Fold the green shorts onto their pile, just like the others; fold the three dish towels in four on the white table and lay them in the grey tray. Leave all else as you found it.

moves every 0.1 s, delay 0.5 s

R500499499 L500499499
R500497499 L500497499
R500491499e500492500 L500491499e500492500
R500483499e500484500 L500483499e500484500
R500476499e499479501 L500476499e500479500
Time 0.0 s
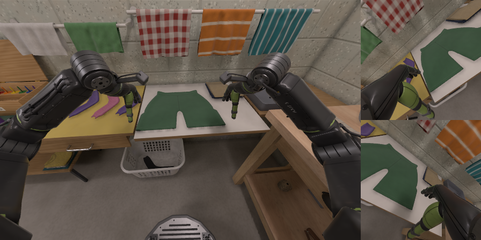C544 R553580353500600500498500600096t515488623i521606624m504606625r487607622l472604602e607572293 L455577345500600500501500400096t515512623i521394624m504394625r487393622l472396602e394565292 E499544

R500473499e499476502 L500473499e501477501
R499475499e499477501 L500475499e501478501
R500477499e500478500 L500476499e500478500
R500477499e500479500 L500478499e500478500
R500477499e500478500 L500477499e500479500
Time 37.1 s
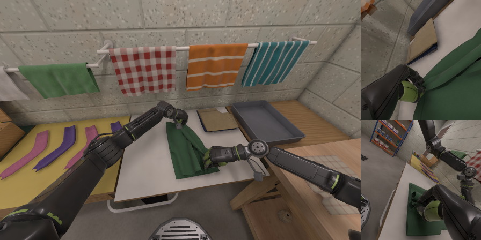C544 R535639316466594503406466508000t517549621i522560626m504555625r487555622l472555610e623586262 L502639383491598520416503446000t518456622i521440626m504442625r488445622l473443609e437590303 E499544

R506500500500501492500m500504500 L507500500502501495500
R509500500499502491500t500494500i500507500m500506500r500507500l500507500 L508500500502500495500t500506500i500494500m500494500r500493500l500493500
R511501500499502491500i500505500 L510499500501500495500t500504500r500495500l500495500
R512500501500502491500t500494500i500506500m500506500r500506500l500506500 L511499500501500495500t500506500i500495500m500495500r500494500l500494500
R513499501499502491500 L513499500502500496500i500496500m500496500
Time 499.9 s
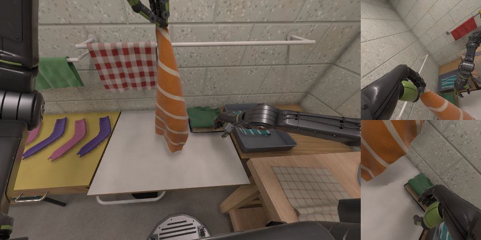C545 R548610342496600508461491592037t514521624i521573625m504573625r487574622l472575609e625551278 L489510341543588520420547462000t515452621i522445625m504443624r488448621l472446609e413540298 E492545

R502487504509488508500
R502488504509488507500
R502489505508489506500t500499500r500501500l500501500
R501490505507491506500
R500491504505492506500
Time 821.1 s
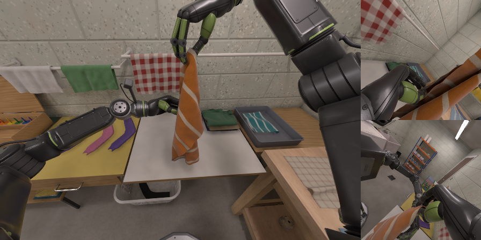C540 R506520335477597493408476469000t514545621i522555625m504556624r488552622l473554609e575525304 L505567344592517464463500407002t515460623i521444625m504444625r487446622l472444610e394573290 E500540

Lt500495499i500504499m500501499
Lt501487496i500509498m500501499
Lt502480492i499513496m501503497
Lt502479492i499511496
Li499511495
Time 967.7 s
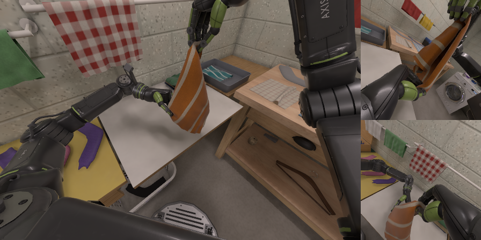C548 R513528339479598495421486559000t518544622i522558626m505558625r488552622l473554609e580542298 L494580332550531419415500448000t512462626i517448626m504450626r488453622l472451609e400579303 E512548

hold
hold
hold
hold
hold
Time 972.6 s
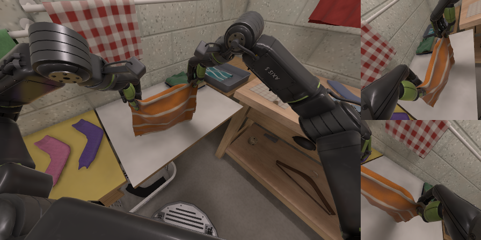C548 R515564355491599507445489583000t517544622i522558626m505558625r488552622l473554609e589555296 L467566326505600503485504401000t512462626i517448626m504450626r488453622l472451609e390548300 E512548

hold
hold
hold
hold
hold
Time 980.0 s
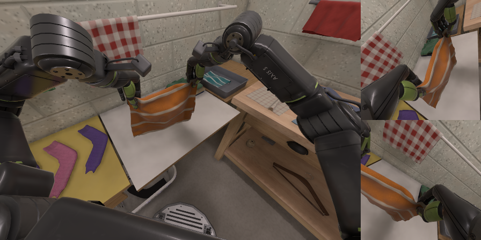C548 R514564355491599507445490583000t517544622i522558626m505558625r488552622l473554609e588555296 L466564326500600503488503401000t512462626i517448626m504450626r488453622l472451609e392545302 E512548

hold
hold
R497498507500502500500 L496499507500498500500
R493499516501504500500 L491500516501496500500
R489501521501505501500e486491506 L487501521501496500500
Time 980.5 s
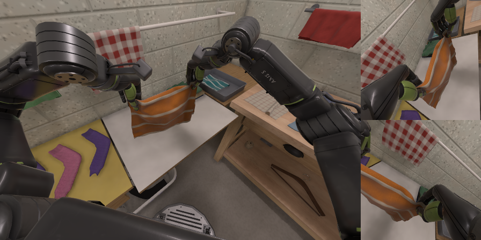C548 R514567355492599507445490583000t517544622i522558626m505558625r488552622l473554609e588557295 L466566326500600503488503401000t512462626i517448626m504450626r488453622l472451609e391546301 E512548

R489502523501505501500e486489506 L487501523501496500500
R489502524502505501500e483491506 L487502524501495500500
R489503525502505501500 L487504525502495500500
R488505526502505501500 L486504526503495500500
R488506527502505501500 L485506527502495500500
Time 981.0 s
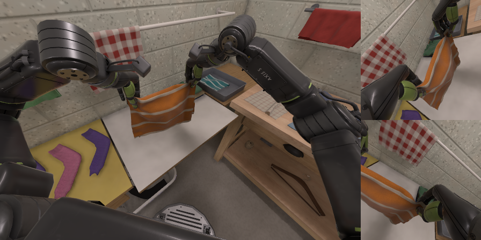C548 R512566358492599507448489585000t517544622i522558626m505558625r488552622l473554609e585556297 L464566330500600504491504400000t512462626i517448626m504450626r488453622l472451609e390547301 E512548

R486509529503505501500 L484508529502495500500
R485512531503505501500e469495505 L484511532503496501500
R483517532503504501500e465492504 L483514534504496501500
R484519531504504501500e463491503 L483518533504495500500
R487522526504504501500e466495501 L486522528503496500500
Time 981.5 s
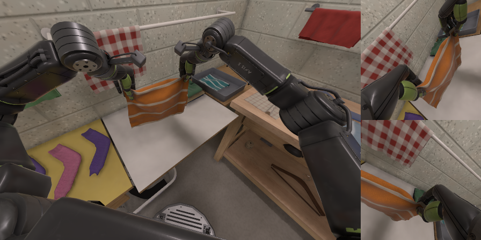C548 R506568372491599510456487589000t517544622i522558626m505558625r488552622l473554609e575551300 L457569344500600506500506400000t512462626i517448626m504450626r488453622l472451609e387550297 E512548

R491523519504503501500e473500500 L489524522504496500500
R497527508504501502500e494508500 L496526511504496501500
R503531498504499502500e512518501 L502530500504496501500
R507533491504498501500 L507532493504497500500
R509534487503497501500 L508535488503498500500
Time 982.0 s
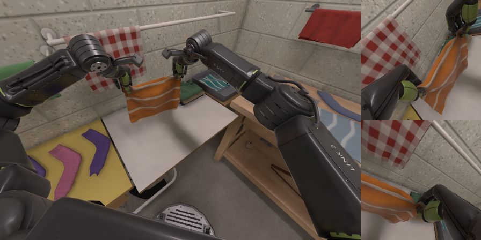C548 R497577390490599514463483592000t517544622i522558626m505558625r488552622l473554609e559548302 L448576362499599510508510401000t512462626i517448626m504450626r488453622l472451609e386553295 E512548

R509529484502497501500 L508531485503499500500
R509527482501497501500 L509528483502499501500
R510524481500497501500 L510524481502500501500
R512522480500497500500 L512521479
R512519478500497500500 L512519478501500500500e502505501
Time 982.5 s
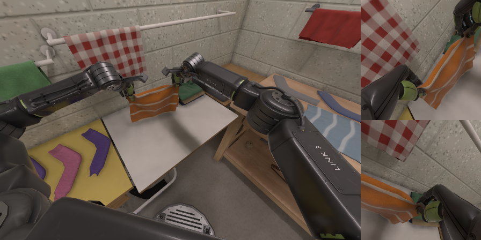C548 R496593394489597520465477591000t517544622i522558626m505558625r488552622l473554609e559554302 L446592367497599516515516402000t512462626i517448626m504450626r488453622l472451609e386559294 E512548

R511516478500497500500 L512517478501500500500
R511513479500497500500 L511513479
R510510481 L510511481
R507506487500499501500 L507506487
L503502495500500500500
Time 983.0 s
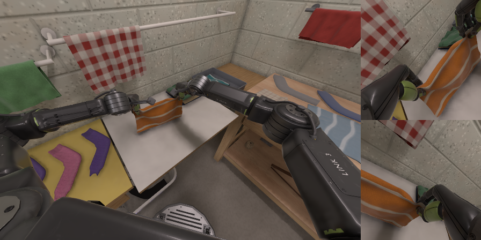C548 R501608385486597522460474588000t517544622i522558626m505558625r488552622l473554609e572562300 L450607358496598519515520403000t512462626i517448626m504450626r488453622l472451609e385564293 E512548

R501499499 L501499499
hold
hold
hold
hold
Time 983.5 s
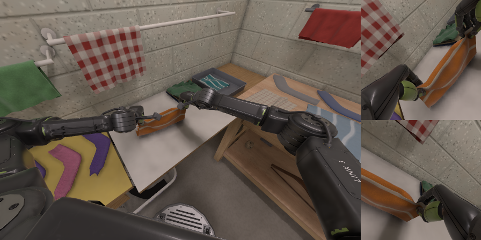C548 R505614376485596522457474586000t517544622i522558626m505558625r488552622l473554609e582566297 L455615349497598520516521403000t512462626i517448626m504450626r488453622l472451609e386567294 E512548

hold
R503503495500499499500 L503503495
R505508491 L505508490501500500500
R507512488500498500500 L507512487
R508513486 L508513486501500500500
R509514485500498500500 L508514485
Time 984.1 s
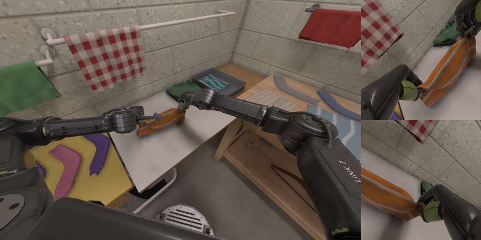C548 R505615376485596522456474586000t517544622i522558626m505558625r488552622l473554609e583566297 L455615349497598520516521403000t512462626i517448626m504450626r488453622l472451609e386567294 E512548

R508515484 L508515484
R509516483500498500500 L509515484501500500500
R509515482 L510515483
R510515483500498500500 L510514483
R510515483 L509514483
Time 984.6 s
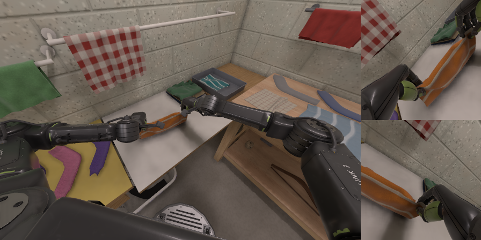C548 R508620371485597521454474585000t517544622i522558626m505558625r488552622l473554609e587569295 L458620344497598522516522404000t512462626i517448626m504450626r488453622l472451609e388571294 E512548

R509514484 L509513484
R508512485499499500500 L509512485e510510505
R508510486 L507510487
R507508488500499500500 L506508488
R504504492 L504505492
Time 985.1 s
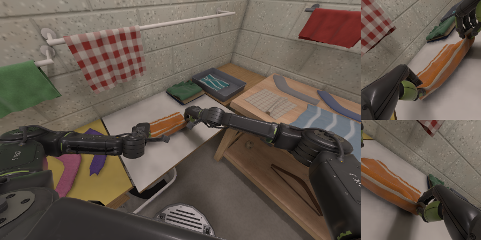C548 R512628363484597521452474584000t517544622i522558626m505558625r488552622l473554609e593574290 L462628336497597522516522404000t512462626i517448626m504450626r488453622l472451609e391578296 E512548

hold
hold
hold
hold
R501499499
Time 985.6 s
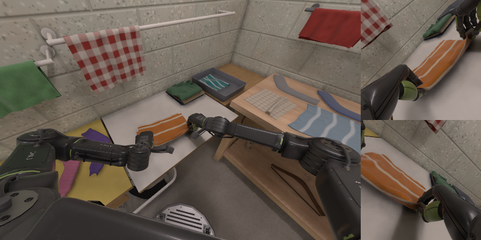C548 R516635356484597520450475583000t517544622i522558626m505558625r488552622l473554609e598578285 L466635329497597522516522404000t512462626i517448626m504450626r488453622l472451609e395583297 E512548

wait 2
R502500497501499500500 L501500497501499501500
R503501494502499501500 L502500494502499501500
R504501492502499502500 L504501492502499501500
R505501492502499502500 L505501491502499500500
R505502492502498502500 L505502491502499500500
R505502492503498502500 L504502491502499501500
R504501492 L504501492502499501500
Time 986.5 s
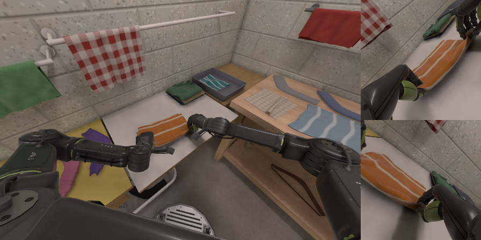C548 R517635355484597520449474582000t517544622i522558626m505558625r488552622l473554609e599579284 L466635329496597523516523404000t512462626i517448626m504450626r488453622l472451609e396584297 E512548

R504501493502499501500 L504501493
L502500496501499500500
hold
L500499499
hold
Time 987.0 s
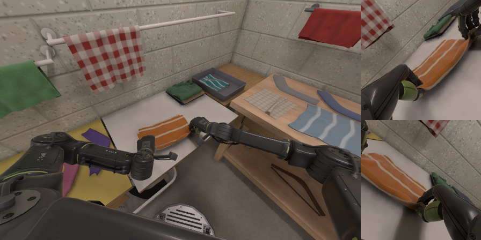C548 R519637352480595524448469580000t517544622i522558626m505558625r488552622l473554609e603582280 L468636325495596526518527405000t512462626i517448626m504450626r488453622l472451609e399589298 E512548

hold
hold
hold
R500499499
hold
hold
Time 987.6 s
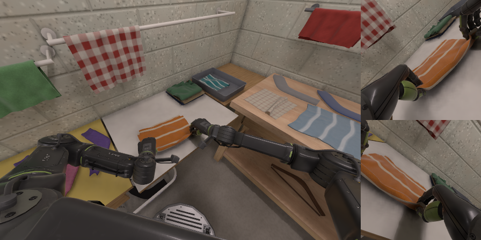C548 R519637350479594525448467579000t517544622i522558626m505558625r488552622l473554609e604583278 L469637323494596527519528406000t512462626i517448626m504450626r488453622l472451609e401590298 E512548

R502499497499501500500t500513494i499488495m500495498l499500500 L501499496498499500500t505473489i503515494m501506496r500499500l500499501
R503499494498501499500t499503498i499494497m500499499r500505500l499505500 L501499493495498499500t504483494i503509497m500502498r500496500l500496501
R504498493498500499500t498487501i499506499m500507500r500514500l498512500 L502498492494498498500t502506498i502490499m500486500r499482501l499484501
R505498493498500499500t498487502i499505500m500505500r500510500l500510500 L502497493494499498500t502502499i498494500m500495499r500494499l500493500
R505498493498500498500t498476502i500516500m500515500r500512500l500513500 L502498493494499499500t503515499i499483500m501484499r500487499l500485500
R504497493498500498500t499490501i500506500m500505500r500505500l501506500 L502497493494499499500t501507500i500492500m500496500r500496499l501495499
R504496493498500499500t500487500i500512500m500512500r500510500l500512500 L502497492493500498500t500515500i500485499m500486500r500486500l501487499
R505496492498500499500t500497500i500504500m500503500r500506500l500506500 L501496492493500498500t499505501i500495500m500496501r500493500l501494499
R505495492498500499500t500490500i500510500m500510500r500511500l500511500 L501495493493500498500t500515500i500486500m500485500r501488500l500485500
R504494493498500498500t500496500i500504500m500504500r500506500l500505500 L501493494492500498500t500504500i500496500m500496500r500494500l500494500e498492503
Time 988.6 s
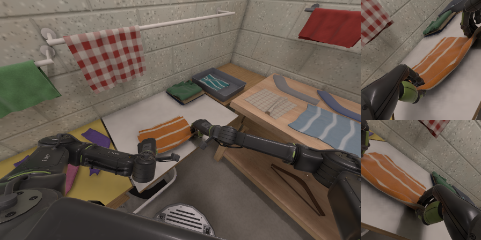C548 R521637348481595523448470580012t516535623i521562625m504562625r488563622l472564609e606582277 L469637320496598519521520404005t515463624i521444625m504442625r487442622l471440610e401591298 E512548

R504492494497500498500t500492500i500507500m500508500r500508500l500507500 L501492496491500498500t500511500i500489500m500489500r500488500l501492500e497489504
R504490494497501498500m500504500 L500490498490501498500t500503500i500497500m500497500r500494500l500497500
R504487494497502498500t500495500i500505500m500505500r500505500l500504500 L500487499488503498500t500507500i500493500m500493500r500492500l500492500
R503484494497502498500r500503500l500503500 L500483500487504497500i500497500r500496500l500495500
R502481496498502499500 L500481501490506498500t500504500i500496500l500496500
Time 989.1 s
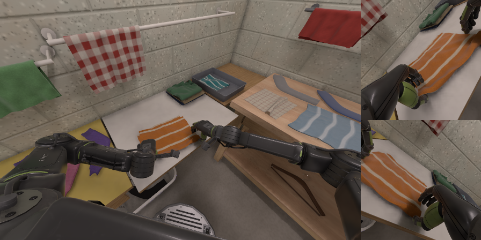C548 R523636345483597519447474581040t515520624i521574625m504574625r488573622l472576609e608579277 L470636317498600508523509403033t515477625i521429625m504430626r487430621l473428609e400590298 E512548

R500480498498503499500 L500480502494507499500
R499478500498504499500 L499478506497509500500i500499500r500499500
R498476502498505499500 L498477512499512500500
R497475504498506499500 L497476518501514500500
R496475505499506499500 L496477520502514500500
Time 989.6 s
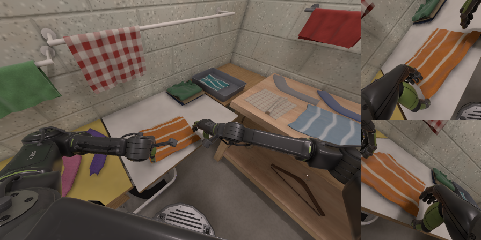C548 R525630341487598514448481583058t515510624i521584625m504584625r488584622l472586610e610573277 L470630315503599487519486403057t515489624i521417625m504417626r488416622l473414609e397583299 E512548

R497484503499504499500 L498484513502510500500
R499494500
hold
hold
hold
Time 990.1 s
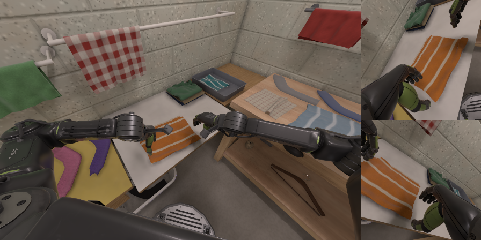C548 R525619342490599512455485588059t515510624i521584625m504584625r488585622l472587610e609567280 L469618320500598481500481402060t515491624i521416625m504416625r487415622l473413609e393574299 E512548

hold
hold
L500500498
hold
hold
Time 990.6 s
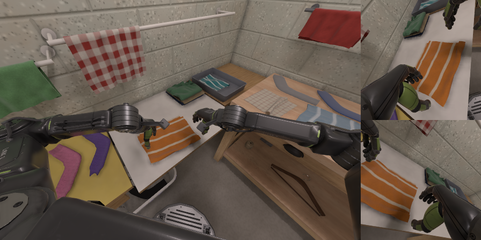C548 R524615343491599511458486590059t515510624i521584625m504584625r488585622l472587610e608565282 L469615324498598483491483402060t515491624i521416625m504416625r487415622l473413609e391572299 E512548

hold
R499498498500504501500t500498500i500502500m500502500r500502500l500501500 L499497504500502499500t500502500i500498500m500498500r500498500l500499500
R498497497500508501500t500496500i500503500m500503500r500504500l500503499 L497496508501505498500t500504500i500496500m500496500r500496500
R496496496500509501500i500503500r500503500 L496496510502507498500l500498500
R495495496499510501500t500496500i500504500m500504500r500504500l501503499 L496496511502508498500t500504500i500496500m500495500r500496500l500496499
R495496495499511501500l500504499 L496496513502508497500t500503500m500497500
R495497495499512502500t500496500i500504500m500504500r500504500l500505498 L496496513502509497500t500504500i500496500m500496500r500496500l500496498
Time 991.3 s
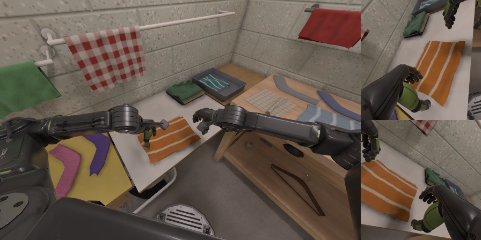C548 R524615343491599511459486590059t515510624i521584625m504584625r488585622l472588610e608565282 L469615323498598483491483402060t515491624i521416625m504416625r487415622l473413609e391572298 E512548

R494497495499513502500 L497497514502509497500
R494497495499514501500t500496500i500504500m500504500r500503500l500504499 L498497514502509497500t500505500i500496500m500496500r500496500l500496498
R493498494499514501500r500502500 L498498514501510496500
R493498493499514502500t501496500i500503500m500504500r500504500l500503499 L498498514501511496500t500504500i500496500m500496500r500496500l499494498
R493498493499514502500i500502500r500503500 L499498514502511497500l499494498
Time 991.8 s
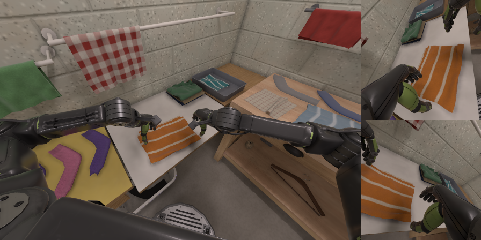C548 R522613342491599511477487596070t515505624i521589625m504589625r488590622l473591609e605566284 L466613330501599486477486404071t515496625i521410625m504410625r487410622l472408608e387569294 E512548

R493499493498514502500t500496500i500503500m500503500r500504500l499504498 L501498514502511497500t500503500i500497500m500496500r500496500l499494497
R492499493498515502500r500502500 L502499515501511497500
R491499493499516501500t500497500i500503500m500503500r500503500l499503499 L503501515501512497500t500503500i500497500m500497500r500497500l500497498
R490500494499516501500e476499512 L504502516501513496500m500498500l501500500
R489501493499517502500t500497500i500503500m500504500r500503500l499505498e475492513 L505503516501514496500t500503500i500497500m500497500r500497500l500499500
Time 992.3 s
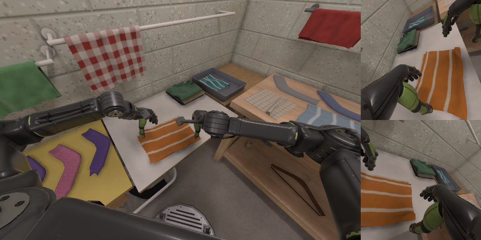C548 R518612339490599512503489599080t515499624i521594625m504595625r488595622l473595607e598569289 L465613339504599488458491410083t515502625i521404625m504405626r487404622l473406607e383567290 E512548

R488502493499517503500e474492512 L507505517501514496500
R486504493499518503500t500497500i500503500m500503500r500503500l500503498e472493511 L508506517501514496500t500502500i500498500m500497500r500497500l500497499e510505512
R486506494500518502500e470495510 L508507516500513497500
R486507495500517502500t500498500i500502500m500502500r500503500l500502499e470494509 L508508515500512497500t500502500i500498500m500498500r500498500l500497499
R486509495500516502500m500502500e472495507 L508510513500512497500
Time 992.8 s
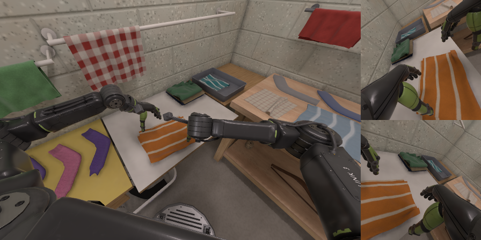C548 R514613336490599512529492595088t515495624i521598625m504598625r487599622l472597606e587570294 L466613347507599488441495420091t515506624i521400625m504401626r487400622l472401605e384567291 E512548

R487509495500515502500t500499500i500501500m500502500r500502500l500501499e473497505 L508510512500511498500m500499500
R488510495500513502500e475502503 L507509510501508499500
R489512496500511502500e477508501 L507511507500506499500
R490512496500509501500l500499501e481512499 L506513504500505499500
R491512496500507501500 L505514502501504500500
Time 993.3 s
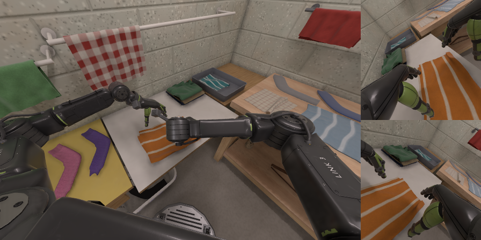C548 R505616333489598514561495579096t515491624i521603625m504602625r487603622l472602603e572566300 L471618357511598486421500439096t515510624i521397625m504397626r487396622l472398604e390571297 E512548

R493517497500506500500 L505518500501503500500
R494523497500504500500l500501500 L505521500500502500500
R495526498500503500500 L505522499
R497526498500503500500e492521494 L504521498
R498516498e495517495 L503512498
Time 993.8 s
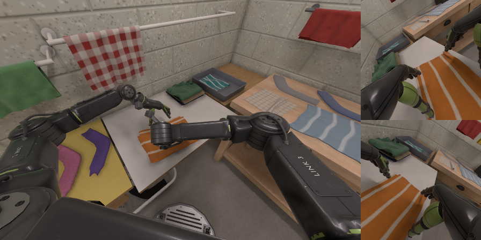C548 R499623332490598516576497564096t515490624i521604625m504604625r487605622l472603603e560569301 L474625361512598484414502450096t515510623i521398625m504396626r487396622l472397603e397576302 E512548

L501503499
hold
L500498499500501500500
hold
hold
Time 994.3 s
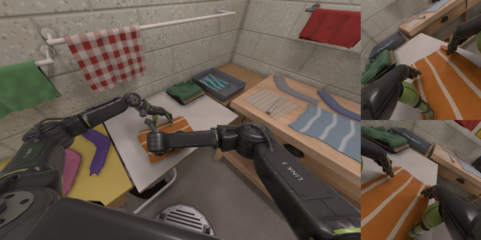C548 R496636331491598516581498559096t515490624i521604625m504604625r487605622l472601604e554577299 L476636361511598484412502452096t515510623i521398625m504396626r487396622l472397603e400580302 E512548

hold
R501499499
L501498499
L502498499
hold
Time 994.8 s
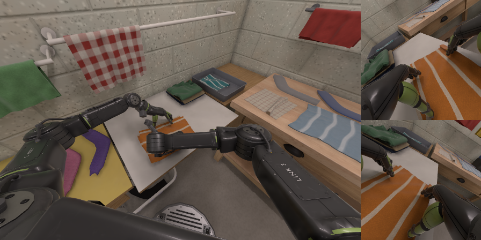C548 R496636331491598516581497559096t515490624i521604625m504604625r487605622l472601604e553579298 L476636362511598484412502453096t515510623i521398625m504396626r487396622l472397603e400581303 E512548

hold
hold
R502501498501500501500 L501501497501500500500
R502504497 L502504496
R502505497500499501500 L502505496
R502504497 L502504497
R502502498 L501502498
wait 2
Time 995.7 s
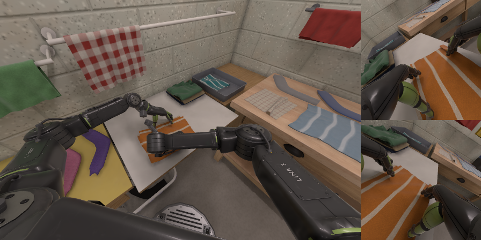C548 R496636331491598517581498559096t515490624i521604625m504604625r487605622l472601604e554579298 L476636361511598484412503453096t515510623i521398625m504396626r487396622l472397603e400581303 E512548

R500500499 L501499498
R500501499 L501501498
R501502499 L501502499
R501503499 L500503499
R501503499 L501503499
R500503499 L501503499
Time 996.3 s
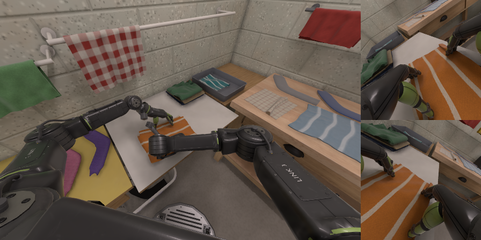C548 R496638330490598517580498559096t515490624i521604625m504604625r487605622l472601604e555580298 L477638361511598484412503453096t515510623i521398625m504396626r487396622l472397603e400582302 E512548

R501503499 L501503499
R501503499t500499500 L500504498
R501503499500500500500 L501504498m500499500
hold
L501504499t501500500
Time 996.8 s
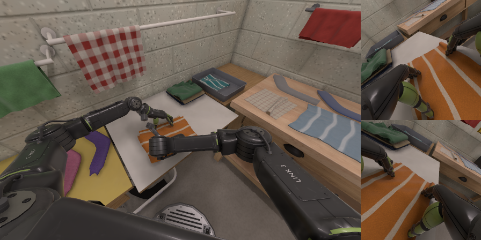C548 R496640330490598517580498559096t515490624i521604625m504604625r487605622l472601604e555580298 L477640360511598485412503453096t515510623i521398625m504396626r487396622l472397603e401583302 E512548

Rr500500499
Rm499500501 L500504498
Rt499499499 Lm499498500r500499500
hold
Lt500499500
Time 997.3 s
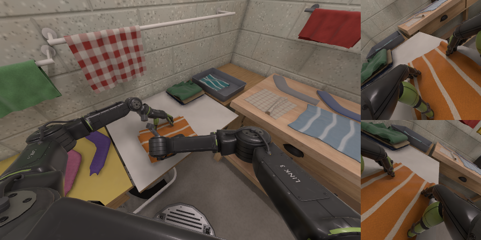C548 R496640331490598517581497559096t516490624i521604625m504604625r487605622l472601604e554581298 L477640361512598485412504453096t515511623i521398625m504396625r487396622l472397603e401583302 E512548

Rt498499500r500500501
R501503499
Lt500501499
Rt499500500 Lt500502499m499499501r500500499
Lt500504498
R501503499500500500500 L500504498500500501500
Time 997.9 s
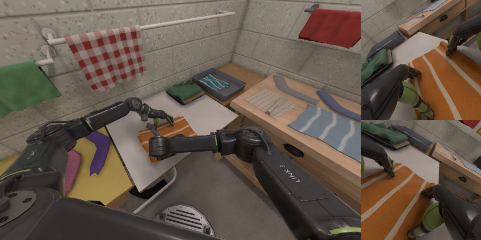C548 R496640331491598518581497559096t516489623i521604625m504604625r487605621l472601604e554581298 L477640361512598485412504453096t515511623i521398625m504396625r487395622l472397603e401583303 E512548

Rm500500501
L500504498499500501500t500498502r500500501
Rt499500500
L501505498t500496502m498498500
Rt499501500
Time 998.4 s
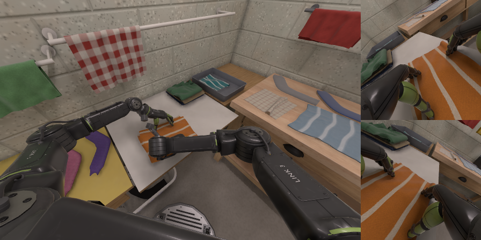C548 R496640331491598518581497559096t515489624i521604625m504604625r487605622l472601604e554581298 L477640361512598486412504453096t515512622i521398625m504396625r487395621l472397603e401583303 E512548

L501504498t500495502
Lt500492502i500502500m500504500r500507500l500505503
Lt500489503i499505501m500505500r500509500l500506503
Lt500488503m500506501
Lt500492503i500499500m500504501
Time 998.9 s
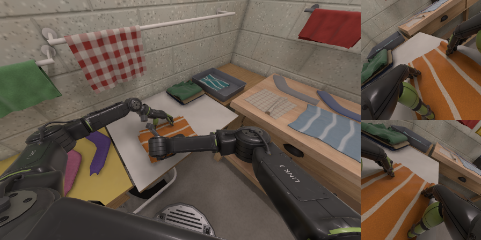C548 R497640331491598518581496559096t515489624i521604625m504604626r487605622l472601604e554581298 L477641361513598486412505452096t515514622i521398625m504395625r487395622l472397603e401584302 E512548

Rm499501500 Lt500496502i500495499m500502501
Rt499502500 Lt499498501
Lt499499500i500497499
Rt499503500 Li500498499m500501500
R501503499500500499500t499505501 Lt500499500
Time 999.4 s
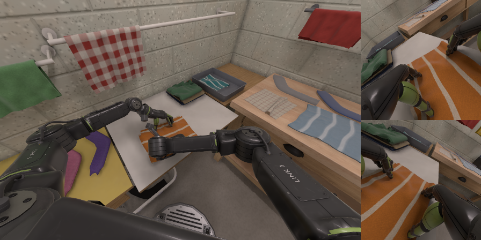C548 R496640331491598518581496559096t515489623i521604625m504604626r487605622l472602604e554581298 L477640361512598486412504452093t516509624i520406627m504397625r488401622l472403606e401583302 E512548

Lr500502500
R501503499 Lm500502501l500501501
hold
hold
Rm500500499
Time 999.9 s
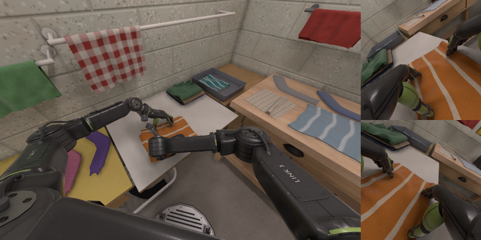C548 R496640331491598518581496559096t515490623i521604625m504604625r487605622l472602604e554581298 L477640361512598486412504452094t515509624i521403627m504397625r488403622l472403606e401583303 E512548

hold
hold
Rt500503500
Rm500499501
Lt499497501
Lt499494502i500498499m500503500
